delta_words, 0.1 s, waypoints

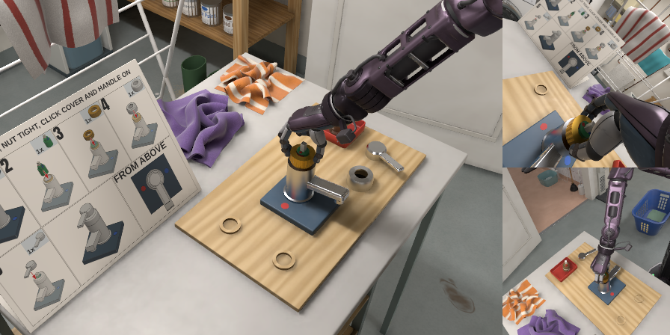R 103 683 721, 0 100 1, -90 -1 43, 42, tips 12 10 105, 20 64 105, 6 65 106, -8 35 47, -18 35 43. Base. Camera 1683, 1 71 71, 100 -1 0

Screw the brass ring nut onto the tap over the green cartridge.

R down 1 away 1 cw 27 close 14t503516498i499494499m500493499r500500500l501499501 B500500500
